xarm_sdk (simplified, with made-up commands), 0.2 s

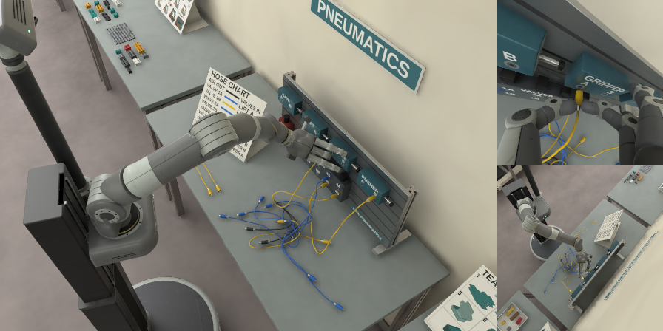R 804 161 277, 78 -12 -62, 27 -82 50, 6, tips 0 -17 159, 30 94 176, 0 11 160, -30 93 177. Base. Camera 298 -835 1515, 14 63 -76, 97 -24 -2
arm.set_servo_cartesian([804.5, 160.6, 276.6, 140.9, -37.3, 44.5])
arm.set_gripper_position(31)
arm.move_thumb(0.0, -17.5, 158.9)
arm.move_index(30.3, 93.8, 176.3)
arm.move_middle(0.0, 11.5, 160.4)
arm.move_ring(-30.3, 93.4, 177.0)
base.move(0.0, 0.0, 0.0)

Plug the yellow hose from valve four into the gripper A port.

arm.set_servo_cartesian([809.2, 161.3, 276.9, 140.3, -38.3, 45.6])
arm.set_gripper_position(0)
arm.move_thumb(0.0, -6.3, 151.1)
arm.move_index(30.3, 93.3, 176.3)
arm.move_middle(0.0, -4.6, 150.3)
arm.move_ring(-30.3, 93.8, 176.8)
